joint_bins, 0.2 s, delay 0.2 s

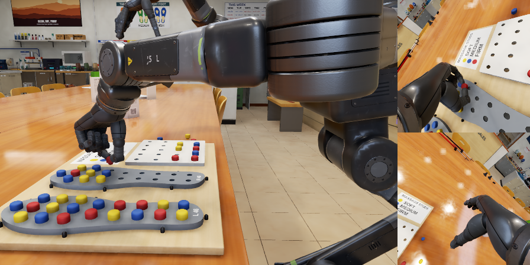R joints 112 27 -64 86 -113 102 -128, 582 -117 323, 0 0 -100, 100 0 0, 96, tips 15 -12 123, 21 106 124, 4 106 125, -13 107 122, -28 104 102. L joints 90 57 -85 99 82 -51 4, 562 225 38, 0 0 -100, -78 62 0, 5, tips 18 -33 106, 19 -60 108, 7 -45 63, -10 -43 56, -22 -42 51. Torso joints 181. Camera 346 770 230, 6 -97 -22, -100 -6 1

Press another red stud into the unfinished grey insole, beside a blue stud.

128 128 128 128 128 128 128 255 128 128 128 128 128 128 128 128 128 128 128 128 128 128 128 128 128 128 129 127 128 128 3 129 129 128 128 127 129 128 129 129 128 128 129 128 128 128 128
